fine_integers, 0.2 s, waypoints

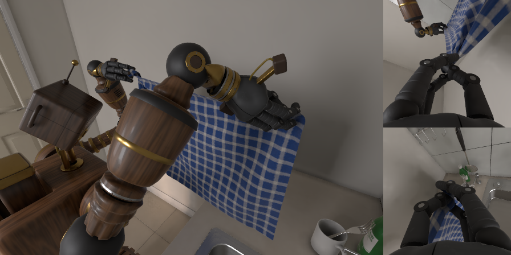R 268 -681 1411, 63 -62 -47, -78 -45 -44, 0, tips 0 0 142, 23 -12 140, 0 12 151, -23 -11 140. L 305 -110 1439, 0 -100 0, 90 0 -43, 0, tips 0 -1 141, 23 13 140, 0 -13 150, -23 12 140. Camera -137 -731 1569, 72 53 -45, 59 -81 -2
26790,-68108,141056,20491,-15735,15434,0,0,49,14173,2303,-1168,13994,0,1170,15064,-2303,-1139,14017,30550,-11031,143860,9638,15257,-15255,0,0,-102,14142,2303,1269,13995,0,-1322,14962,-2303,1230,13996

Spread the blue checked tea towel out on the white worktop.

26770,-68110,138223,20567,-15666,15449,7,0,1829,12952,2303,-1159,13978,0,-1451,13943,-2303,-1174,13993,30516,-11057,140936,9642,15250,-15259,0,0,-1772,12982,2303,1283,13992,0,1067,13917,-2303,1278,14002
